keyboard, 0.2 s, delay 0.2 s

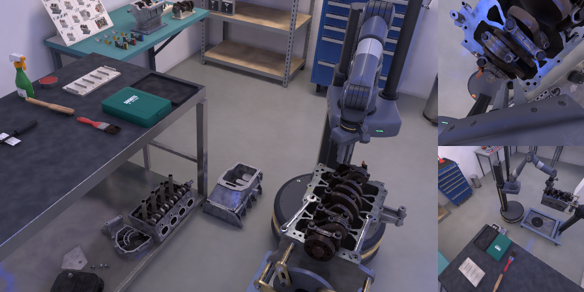R 414 851 1091, 0 100 0, -86 0 -51, 13. Base. Camera 1864, 1 60 80, 100 -2 0

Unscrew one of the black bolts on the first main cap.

> q1 x13
